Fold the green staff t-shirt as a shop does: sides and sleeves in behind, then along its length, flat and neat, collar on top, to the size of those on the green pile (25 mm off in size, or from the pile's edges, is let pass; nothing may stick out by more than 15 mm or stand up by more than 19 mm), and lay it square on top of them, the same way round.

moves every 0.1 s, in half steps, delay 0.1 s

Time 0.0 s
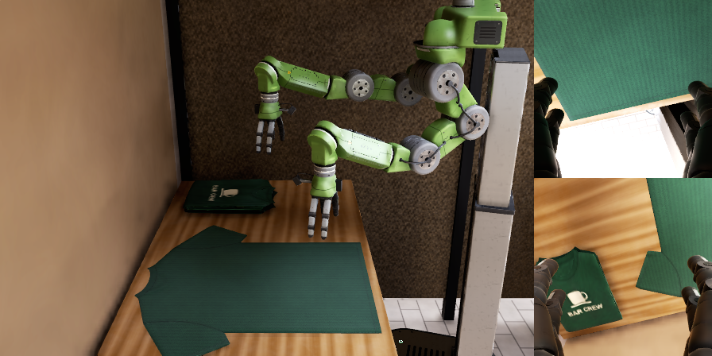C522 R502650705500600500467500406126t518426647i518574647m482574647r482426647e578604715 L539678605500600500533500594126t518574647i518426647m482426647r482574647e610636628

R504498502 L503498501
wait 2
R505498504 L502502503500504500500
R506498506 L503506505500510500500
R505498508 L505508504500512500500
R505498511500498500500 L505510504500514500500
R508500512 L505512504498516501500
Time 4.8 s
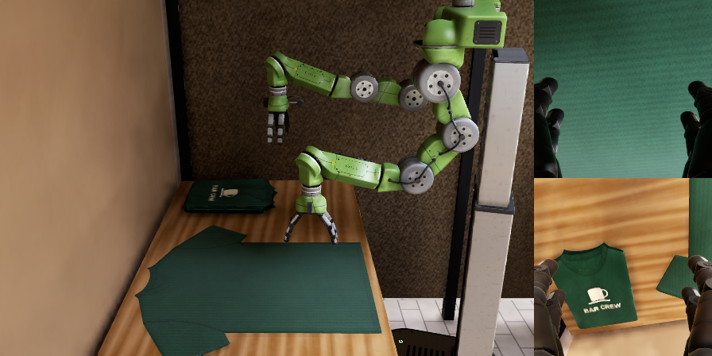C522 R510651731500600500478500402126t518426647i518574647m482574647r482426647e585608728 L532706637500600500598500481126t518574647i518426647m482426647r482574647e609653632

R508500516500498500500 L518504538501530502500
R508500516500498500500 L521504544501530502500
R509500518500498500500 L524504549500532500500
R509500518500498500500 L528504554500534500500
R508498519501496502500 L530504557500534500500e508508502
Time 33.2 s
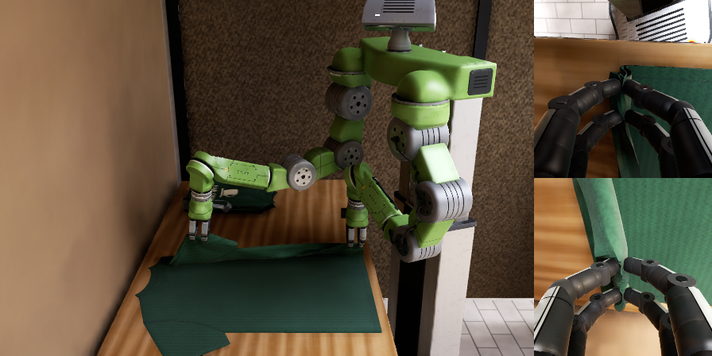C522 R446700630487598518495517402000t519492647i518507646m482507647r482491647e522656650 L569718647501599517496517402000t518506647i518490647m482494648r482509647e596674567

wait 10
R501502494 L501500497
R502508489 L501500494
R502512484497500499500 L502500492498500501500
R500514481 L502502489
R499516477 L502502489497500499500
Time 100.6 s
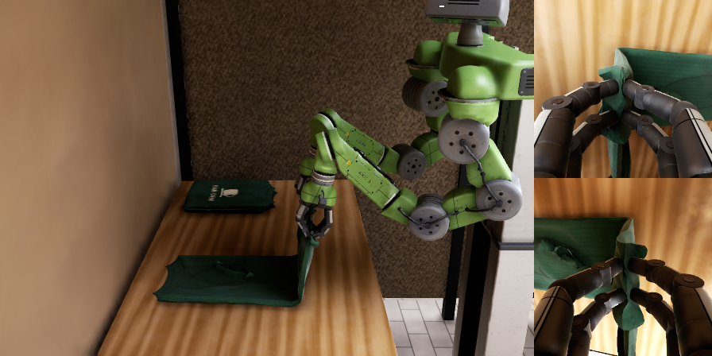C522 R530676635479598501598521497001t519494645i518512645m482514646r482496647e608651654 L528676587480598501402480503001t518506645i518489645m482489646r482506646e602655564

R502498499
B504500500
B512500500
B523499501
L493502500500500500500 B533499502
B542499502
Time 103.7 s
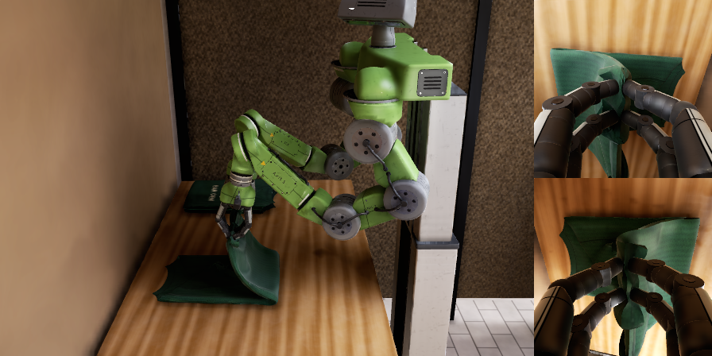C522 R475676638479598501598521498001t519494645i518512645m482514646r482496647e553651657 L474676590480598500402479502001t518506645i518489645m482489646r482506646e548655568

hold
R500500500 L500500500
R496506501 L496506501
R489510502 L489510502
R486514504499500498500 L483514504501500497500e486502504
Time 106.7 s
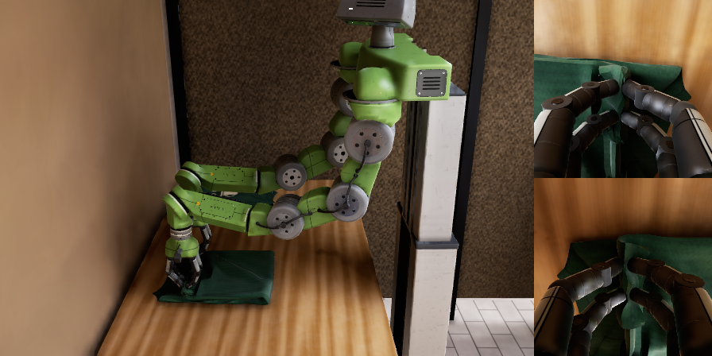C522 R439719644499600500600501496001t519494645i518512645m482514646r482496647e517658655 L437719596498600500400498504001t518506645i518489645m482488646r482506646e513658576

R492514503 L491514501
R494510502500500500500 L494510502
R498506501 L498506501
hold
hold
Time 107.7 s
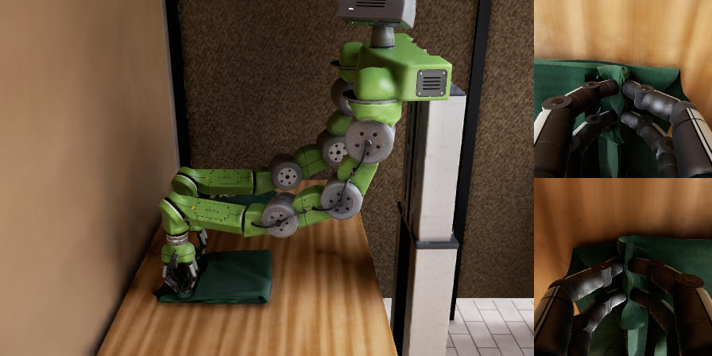C522 R437723644499600500600501496002t519494645i518512645m482514646r482496646e514657655 L435723596499600500400499504001t518506645i518489645m482488646r482506646e510657577

R500494500t499477501i500517501m500514500r500476500 L500494500t500523501i500482501m500483500r500522500
R500492500t499476502i500521502m500519501r500474501 L500492500t500524502i500478502m500480501r500525501
R500492500i500518502m500518502r500477501 L500492500t500517501m500481501r500522501
R500492500t500495500i500508501m500508501r500490500 L500492500499500498500t500506500i500492501m500492500r500509500
R500492500i500502500m500501500r500498500 L500492500t501500500i500498500m500498500r500502500
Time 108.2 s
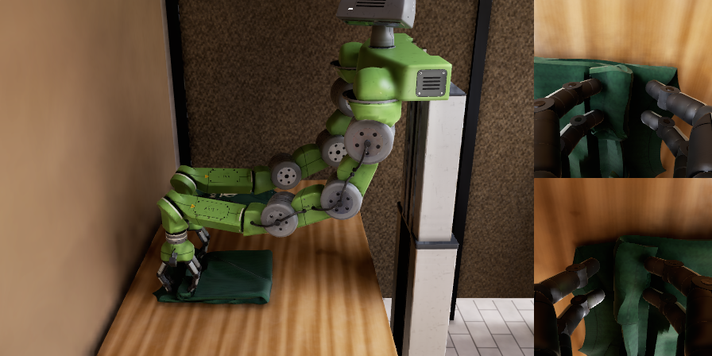C522 R436721644499600500600501496046t518469647i518530646m482531646r482469646e514657654 L434722597499600500400499504045t518531646i518470646m482470646r482531647e510657577

Rt500501500m500499500 L500494500t500499500
R500496500i500499500r500502500 Li500501500
Rr500501500 L500498500
R500498500 L500498500
hold
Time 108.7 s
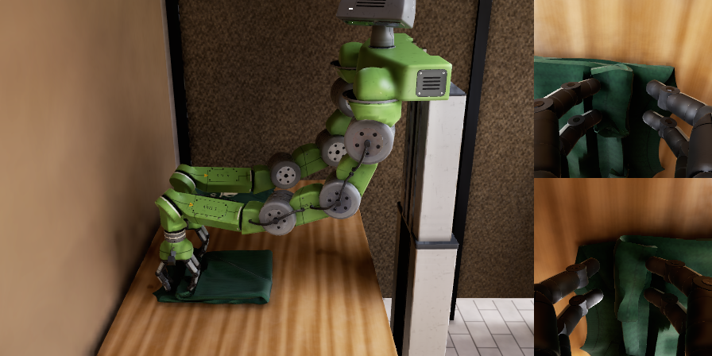C522 R436721644499600500600501496045t518469646i518531646m482531646r482469646e513656654 L434721597500600500400500504045t518531646i518470646m482469646r482531647e509656577

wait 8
R503496501
hold
hold
hold
R509498496501498497500 L510498501
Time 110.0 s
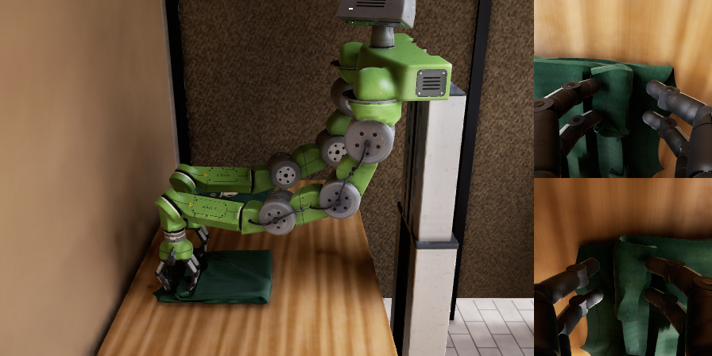C522 R435721645499600500600501496045t518469646i518530646m482531646r482469646e513656654 L434721597500600500400500504045t518531646i518470646m482469646r482531647e509655577

R516500495 L517500501501500502500
R519502497 L521502499
R521504499 L521504499
R519508500 L519508500
R514512500 L514512500
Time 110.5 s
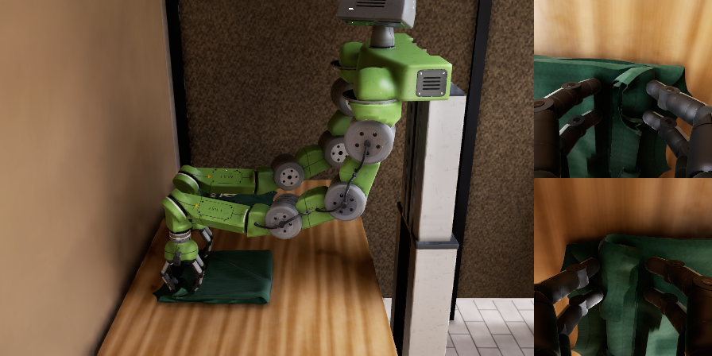C522 R439721644500600500600500497045t518469646i518530646m482531646r482469646e516658654 L438721597499600500400499504045t518531646i518470646m482469646r482531647e512658576

R507514500 L507512500
R503514501 L504514499
R500510500 L499510498
R497506499 L494506499
R493502500 L493502500
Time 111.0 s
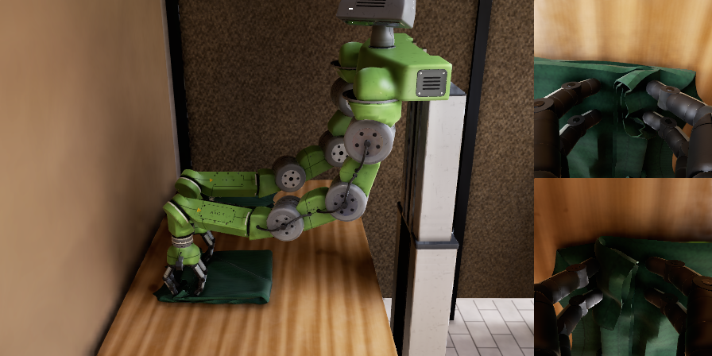C522 R440725644501600500600499497045t518469646i518530646m482531646r482469646e517659654 L438725597500600500400500504045t518531646i518470646m482469646r482531647e513659576

R488500500 L488500500
R484500501 L484500501
R481498500 L481498500
R479498501 L481498500
R479498501 L481498500
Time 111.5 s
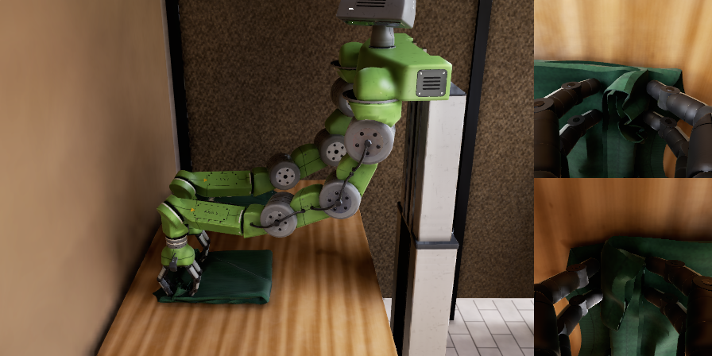C522 R436725644501600500600499497045t518469646i518531646m482531646r482469646e512657654 L434725597500600500400500504045t518531646i518470646m482469646r482531647e509657577

R481498500 L481498500
R481498500 L479496501
R479498501 L478496500m500501500
R479498501 L478498500
R479498501 L479500501
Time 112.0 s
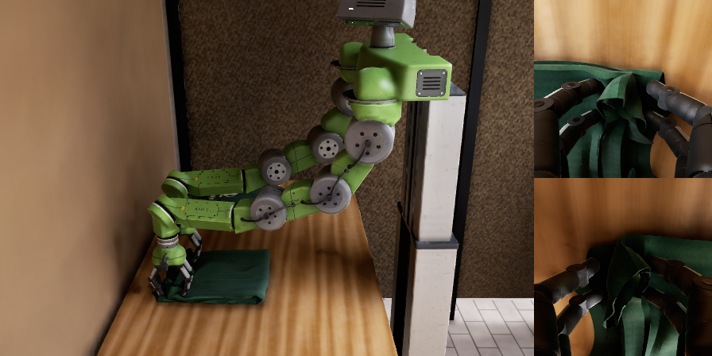C522 R429725644501600500600499497045t518469646i518531646m482531646r482469646e506653654 L427725597500600500400500504045t518531646i518470646m482469646r482531647e503652578

R479498501 L479498501
R481498500 L481496500
R481496500 L481496500
R481492500 L483494499
R484490501 L486490500
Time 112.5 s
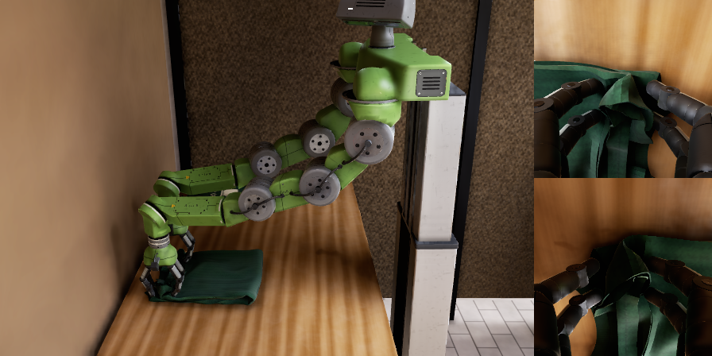C522 R423725644501600500600499497045t518469646i518531646m482531646r482469646e499647653 L421725597500600500400500504045t518531646i518470646m482469646r482531647e496646579

R488488500 L488486500
R493484500 L493484500
R500480500 L500482500
R504482499 L504482499
R504488499 L506488498
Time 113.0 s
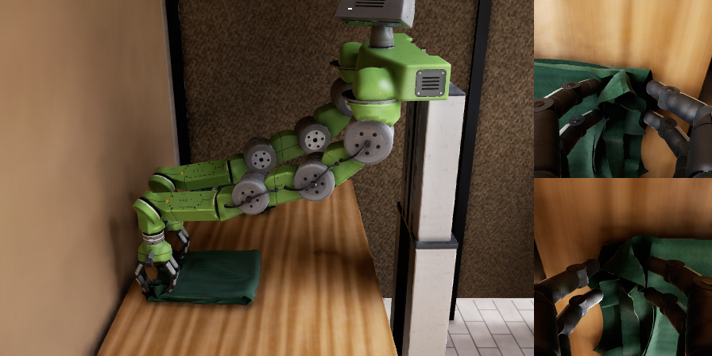C522 R420722645501600500600499497045t518469646i518531646m482531646r482469646e495642653 L418722597500600500400500504045t518531646i518470647m482470646r482531647e492641580

hold
hold
hold
hold
hold
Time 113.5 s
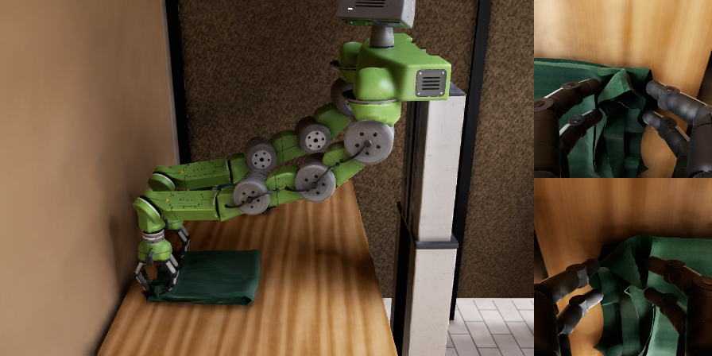C522 R420721644501600500600499497045t518469646i518531646m482531646r482469646e495642653 L418721597500600500400500504045t518531646i518470647m482470646r482531647e493642580

R507496500 L507496500
hold
L506496498
hold
hold
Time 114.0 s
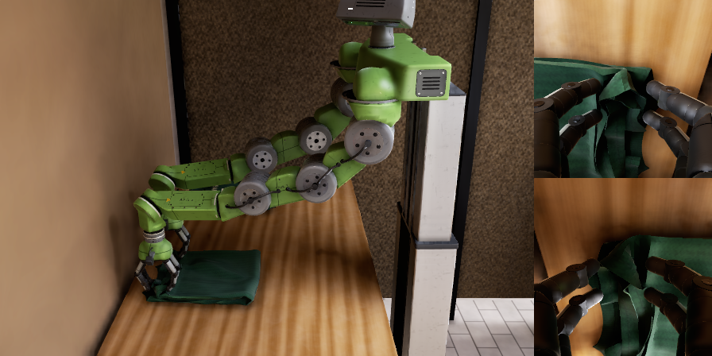C522 R420721644501600500600499497045t518469646i518531646m482531646r482469646e496643653 L419721597499600500400499504045t518531646i518470647m482470646r482531647e493642579

R506490501 L506490498
R509482499499500503500 L508482497
R512478500 L511478495501498502500
R516474499499500503500 L516474495
R518468498501502504500 L519470492499500503500
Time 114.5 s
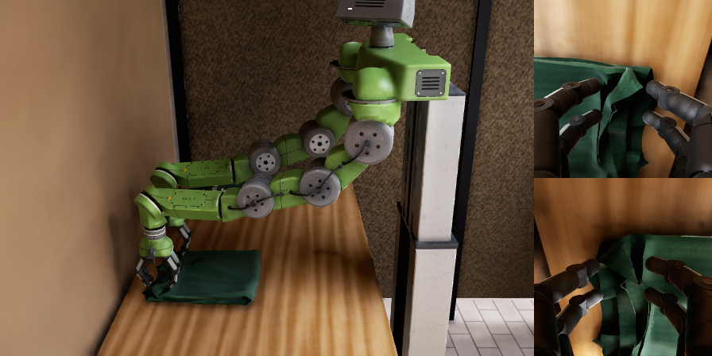C522 R421717644499600500600501497045t518469646i518531646m482531646r482469646e498645653 L420717596499600501400499503045t518531646i518470647m482470646r482531647e495644579

R522468497 L520468494
R525466498499500503500 L524466494499500503500
R529464498 L530464495499500503500
R539462498501500502500 L540464495
R547462498501500502500 L547462498501500502500
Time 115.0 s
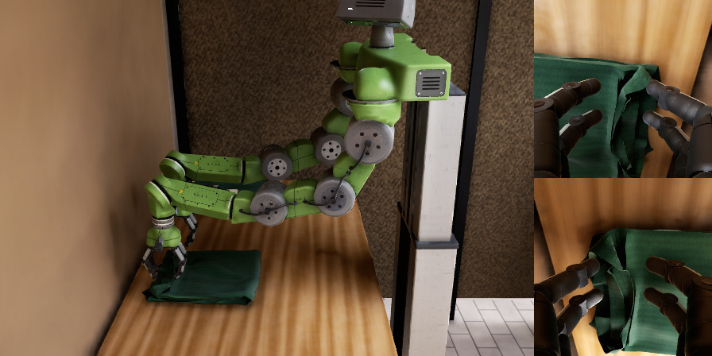C522 R428708644495600500600505496045t518469646i518531646m482531646r482469646e507649654 L426708595495600500400495503045t518531646i518470647m482470646r482531647e503649577

R554464498501500502500 L554464498499500503500
R558468498501500502500 L557468499
R557474499 L558474501500500500500
R554480498500500500500e543502503 L555480500501500502500e521506496
R551484498501500502500 L549484499
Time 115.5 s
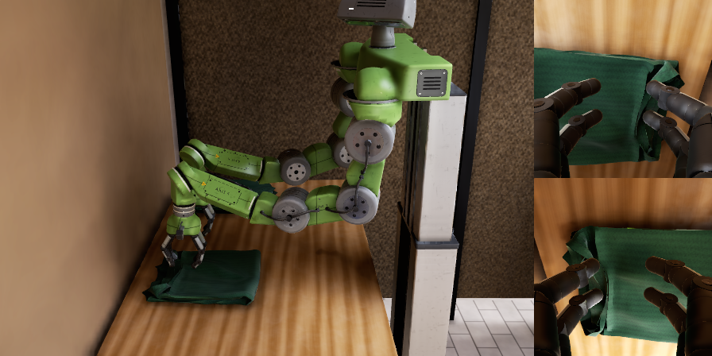C522 R442700643492600500600508496045t518469646i518531646m482531646r482469646e520654654 L440700595492600500400492503045t518531646i518470647m482470646r482531647e517653575

R548488497 L549488499501500502500
R547490498500500500500 L549490499
R544490498 L544490498498500501500
R539494498500500500500 L538494499
R535496499501500502500 L535496499500500500500
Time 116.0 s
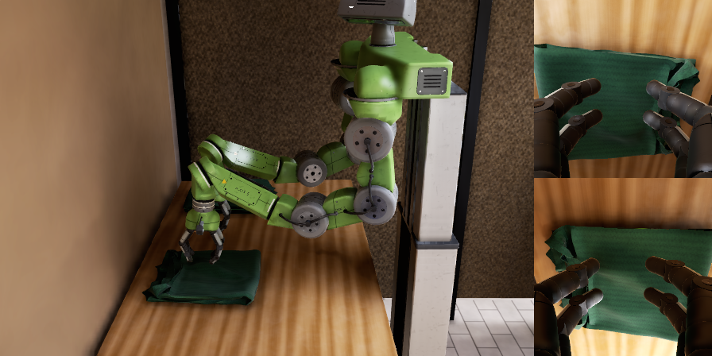C522 R455696643490600500599510496045t518469646i518531646m482531646r482469646e533656656 L453696594490599500401490503045t518531646i518470647m482470646r482531647e529656573

R528498499 L529498500
R523500499 L523500499500500500500
L513500498
R504498499
hold
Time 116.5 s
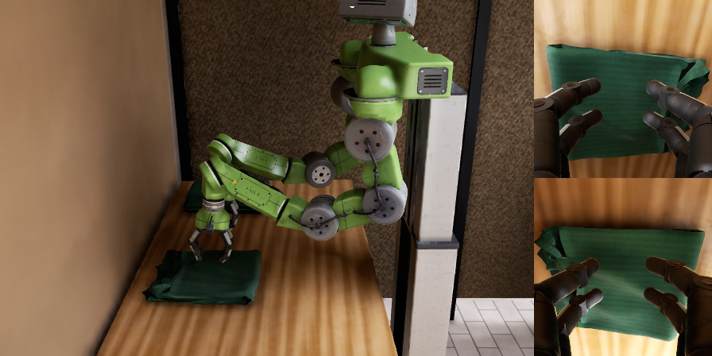C522 R460696643490599501599510496045t518469646i518531646m482531646r482469646e539657656 L458696594489599500401489503045t518531646i518470647m482470646r482531647e535657571

R503500501
L503498501
hold
hold
R500500500
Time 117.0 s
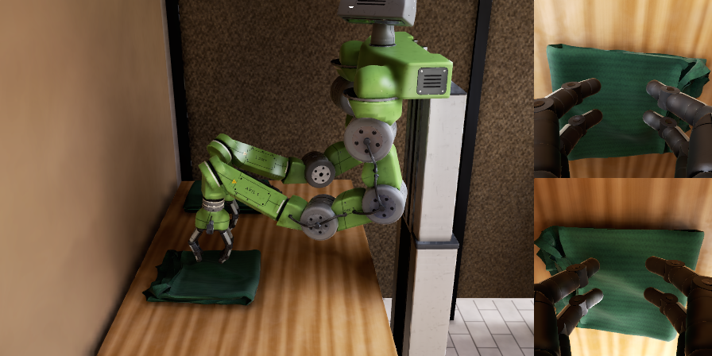C522 R460696643490599501599510496045t518469646i518531646m482531646r482469646e539657656 L458696594490599500401490503045t518531646i518470647m482470646r482531647e535657572

hold
hold
hold
R516500499t500505500i500495500m500495500r500505500 L513500498t500495500i500505500m500505500r500495500
R529502498499500503500 L525502498
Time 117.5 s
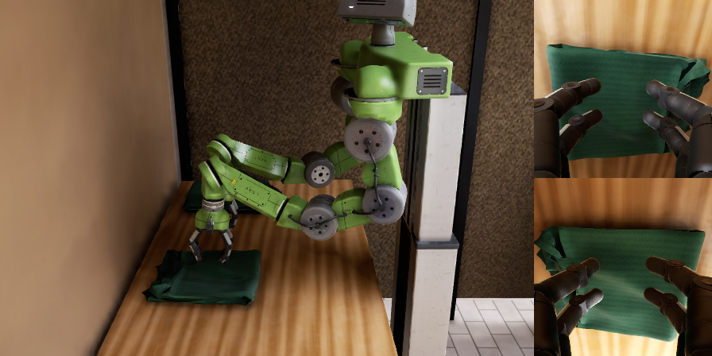C522 R460696643490599501599510496044t518470646i518530646m482531646r482469646e539657656 L458696594490599500401490503045t518531646i518470647m482470646r482531647e535657572

R538504497t500505500i500495500m500495500r500505500 L537506498499502503500t500495500r500495500
R544508495499500503500i500496499m500496499r500504499 L543508496t500495499i500508498m500507498r500492498
R550512496t500507498i500489497m500489497r500511497 L546512494499502503500t500499500i500501500m500501500r500499500e538524489
R553518497499502503500t501500500i500500501m500500501r500501500 L549518494e545522485
R553522494i500503501m500503501r500498501 L550524496501502502500e551516483
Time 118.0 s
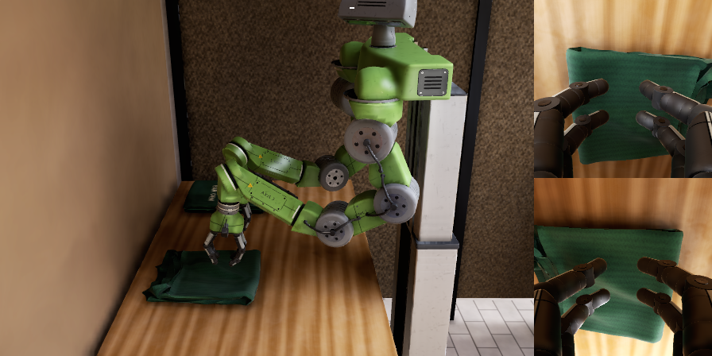C522 R472699642487599500599513496026t518478645i518520645m482520645r482480645e549661658 L469699593487599500401487504031t518524646i518477646m482477646r482523646e544661569

R552526495t500497501e527508504 L547524496499502503500e548516483
R550530496501500502500 L547530496499502503500
R547532496501502504500 L543534496
R543538496499502503500 L538538497499502503500
R536540496499502503500 L534540497499502503500
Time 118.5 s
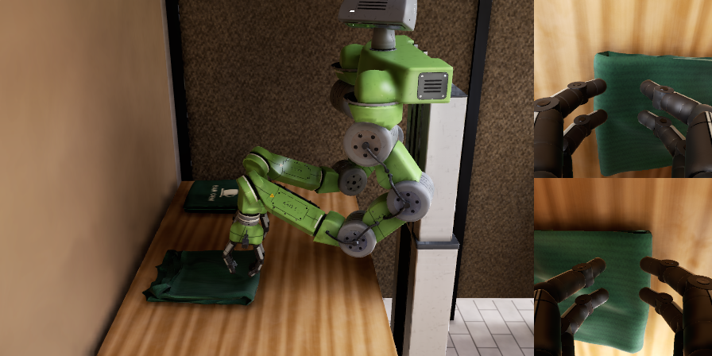C522 R485707640485599501599515494033t518476646i518525646m482525646r482476646e564666661 L481707592485599501401485506033t518525646i518475646m482475646r482525646e558666564

R529540498499502503500 L529540498
R525538498499500503500 L525536498501502502500
R521532499 L518532498499502503500
R514524500 L513524498
R507512500 L509514499
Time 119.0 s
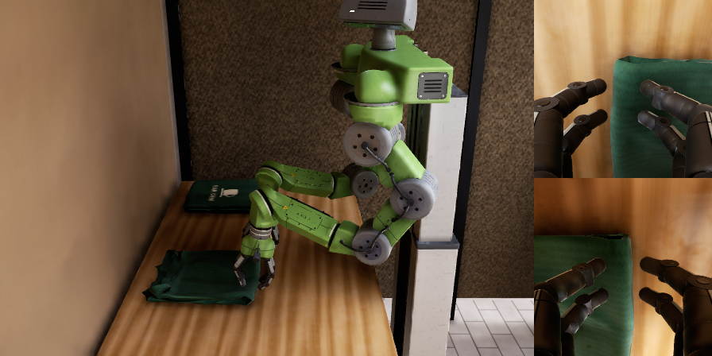C522 R492717640483599500598517494033t518476646i518525646m482525646r482476646e573670664 L487717591483599500402483507033t518525646i518475646m482475646r482525646e567670561

hold
hold
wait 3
R500500500 L498500501
hold
R500500500
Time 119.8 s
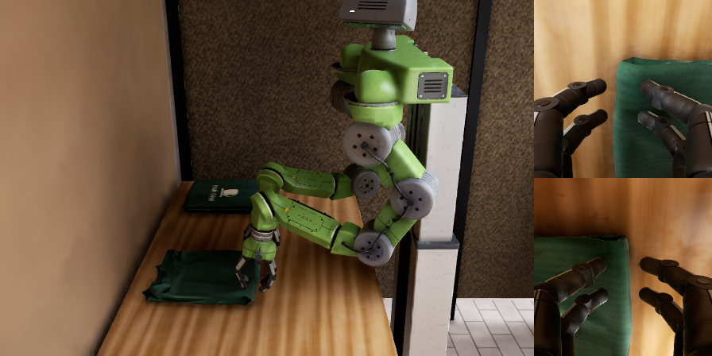C522 R492718640483599500598517494033t518476646i518525646m482525646r482476646e574671664 L488718592483599500402483507033t518525646i518475646m482475646r482525646e568670560

hold
hold
R500504500 L500504500
R497508499 L500508500
R497512499 L500514500501502502500
R497516499 L500516500
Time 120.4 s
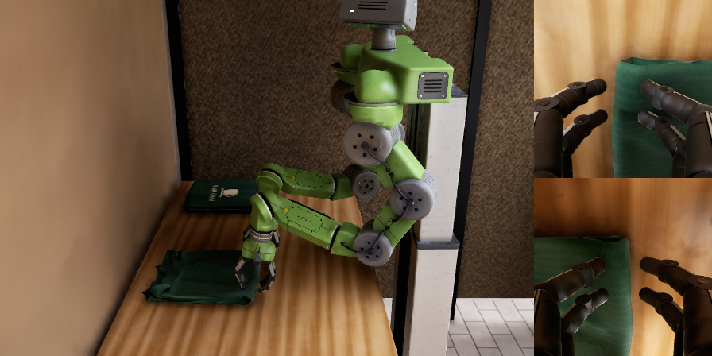C522 R491719640483599500598517494033t518476646i518525646m482525646r482476646e574671664 L488719592483599500402483507033t518525646i518475646m482475646r482525646e567670560

R497518499501500502500 L500518500
R498520501 L500520500500502500500
R500518500 L500518500
R500516500 L500516500
R500514500 L500514500
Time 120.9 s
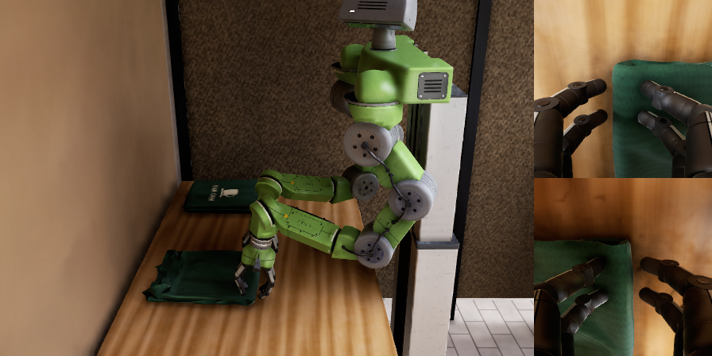C522 R490724640482598501598518494033t518476646i518525646m482525646r482476646e574673664 L487724592482598501402482509033t518525646i518475646m482475646r482525646e568672560

R500510500 L500510500
hold
hold
R503500501 L502500499
hold
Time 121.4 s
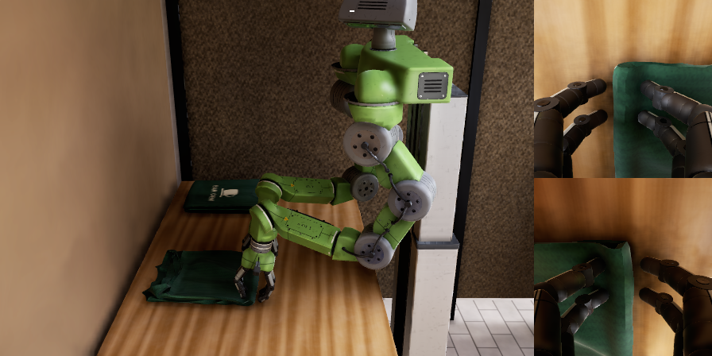C522 R490727640482598501598518494033t518476646i518525646m482525646r482476646e574673664 L487727592482598501402482509033t518525646i518475646m482475646r482525646e568672560

hold
hold
R500502500500498500500
R500504500t500499500 L500502500t501501500
R500506500 L500504500t501501500
R500506500 Lt501501501
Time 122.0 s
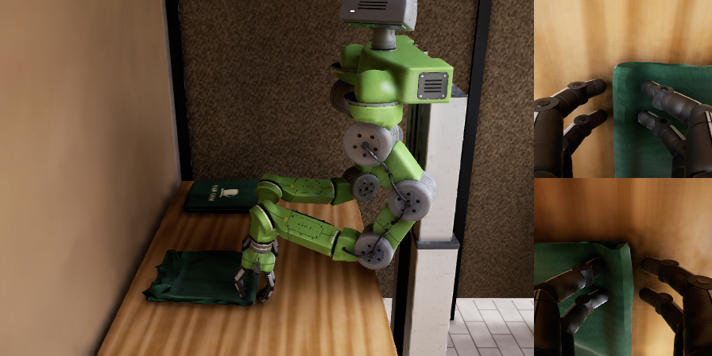C522 R490727640482598501598518495034t518475646i518525646m482525646r482476646e574673664 L487727592482598501402482509033t519525646i518475646m482475646r482525646e568672560

R500506500r500499500 Lt500500501
R500506500 L500502500
R500508500t500500501 L500504500
Rr500498501
R500506500i500500501m500500501 L500502500
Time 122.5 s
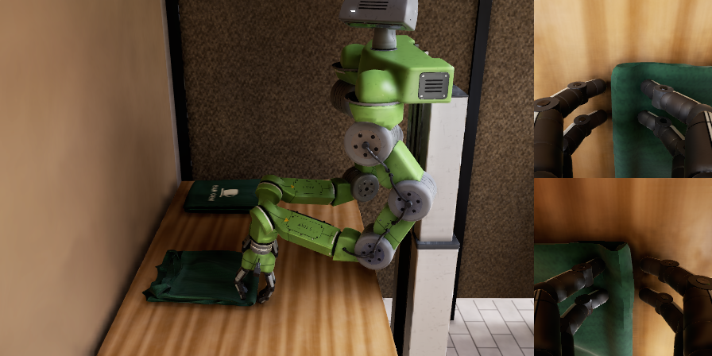C522 R490728640482598501598518495033t518475647i518525646m482525646r482476646e574673664 L487728592482598501402482509033t519525647i518475646m482475646r482525646e568673560

Lr500500501
L498504501
Rt500499500r500499501
L500502500
R498506501 Lt499500499
hold
Ri500501501
hold
R500506500r500499500 Lr500501499
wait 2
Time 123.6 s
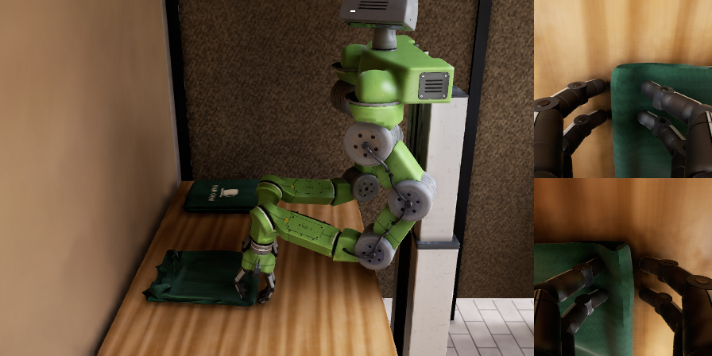C522 R490728640482598501598518495033t518475647i518525647m482525647r482475647e574673664 L487728592482598501402482509033t518525646i518475646m482475646r482525646e568673560

hold
Rt500501499i500500501m500499500r500499500 Lt501501500
R498506501t500505500i500495500m500495500r500505500 L497502499t501496500i500505500m500504500r500496500
R496506501 L496502501
R496504501t500504500i500494500m500495500r500505500 L496504501m500504500
R497504499t500505500i500495500m500495500r500505500 L496504501t500496500i500505500m500504500r500496500
R498504501t500505500i500495500m500495500r500505500 L497502499m500504500
R498506501t500505500i500494500m500495500r500505500 L497502499t500496501i500505500m500504500r500497501
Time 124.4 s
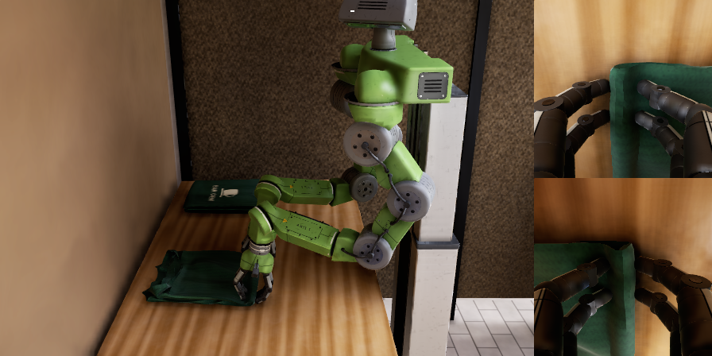C522 R489728640482598501598518495022t518480647i518518647m482519647r482480646e573674664 L486728592482598501402482509024t519520646i518480647m482480646r482521646e567673560

R497506499t500505500i500494500m500494500r500505500 L497504499t500496500i500505500m500504500r500497501
R498504501t500506500i500494500m500494500r500505500 L496504501t500495500i500505500m500505500r500496501
R498504501t500506500i500493499m500493499r500505500 L496504501t500495500i500506500m500505500r500496500
R496506501t500501499i500492499m500492499r500506500 L494504499t500495500i500507499m500506500r500495500
R496506501i500496499m500491499r500506500 L494504499t500497500i500508499m500506500r500495500
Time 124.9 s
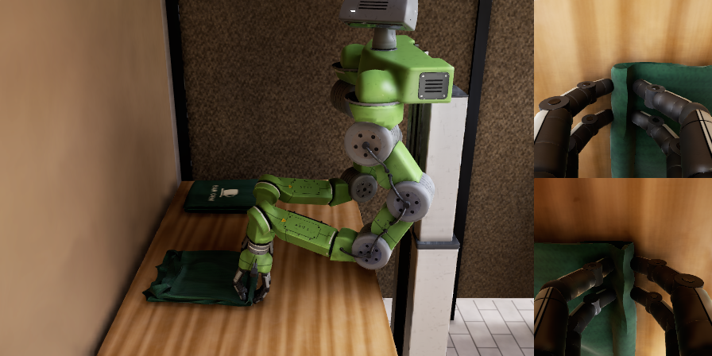C522 R488728640481598501598519495014t518485648i518515648m482515648r482484647e572674663 L485728592482598501402482509017t519516647i518483648m482483647r482517647e566673561

R496506501t500503499i500495498m500496498r500502499 L496504501t500500499i500504499m500508499r500495500
Rt500514495i500481491m500482491r500516492 Lm500504499r500494500
Rt500522490i500469483m500469483r500528485 L497506499m500504498r500493499
Rt500527486i500463477m500463477r500535479 Lt500493498i500512495m500513495r500490496
Rt500525487m500467480r500533481 Lt500483494i500525488m500526488r500478489
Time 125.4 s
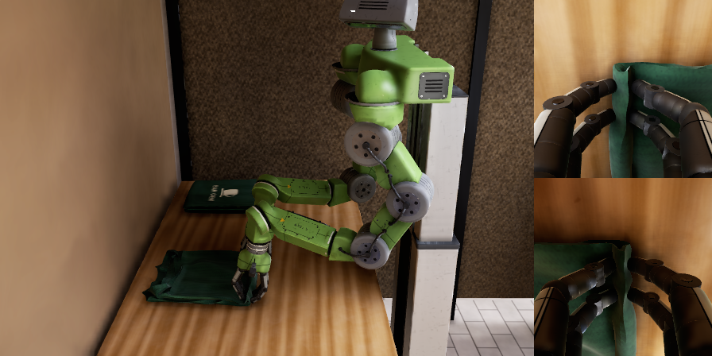C522 R487727640481598501598519495005t518488646i518509646m482509646r482488646e571674663 L484728592482598501402482509013t519516646i518486648m482485648r482513647e566673561

Ri500468480 Lt500476488i500535479m500537478r500468480
Rm500469481 Lt500477488i500534479m500535478r500467480
hold
Lr500468481
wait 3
R501502502 L502500499
R501498502 L500496500499498498500
R501496502499502498500 L500492500
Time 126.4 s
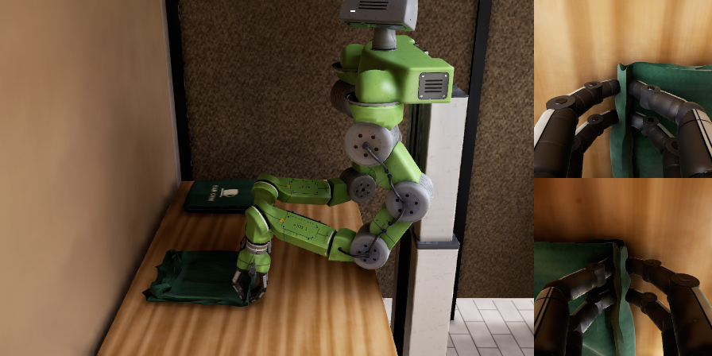C522 R487727640481598501598519495004t518488646i518509645m482508645r482488645e571674663 L484727592482598501402482509005t519511645i518491646m482490646r482511645e565673561

R499490503500502500500 L497488499500498500500
R498484501 L497484499
R498480501 L498478501501498502500
R497476499 L498474501499496503500
R496472501501502502500 L496472501
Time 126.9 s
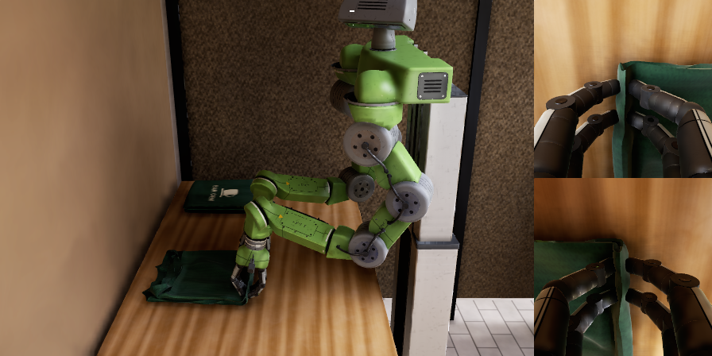C522 R486724640482598501598518494004t518488646i518509645m482508645r482489645e570673663 L483724592482598501402482507005t519511645i518491646m482490646r482511645e565672562

R494468502 L493468500499498503500
R491464501499500503500 L493464500
R490462499501498504500 L493460500501500504500
R490460499501498504500 L493460500
R491458501501500504500 L490458499501500504500
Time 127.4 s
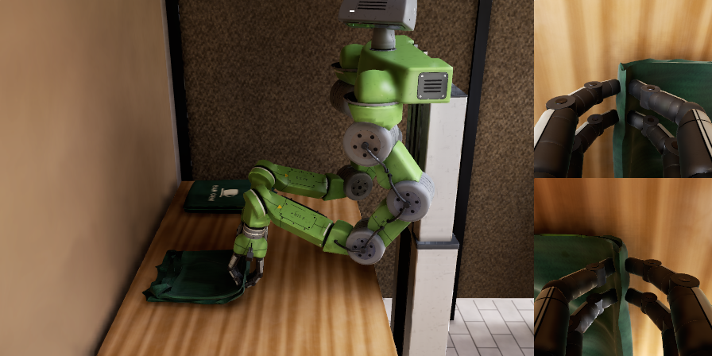C522 R484715640479598501598521494004t518488646i518509645m482508645r482489645e568671662 L481715592479598500402479506005t519511645i518491646m482490646r482511645e563670562

R489458502501500504500 L490458499501498504500
R488458500501500504500 L491458501501498504500
R488458500501500504500 L491458501501500504500
R488460500501500504500 L491460501501500504500
R490460499501500504500 L490460499501498504500
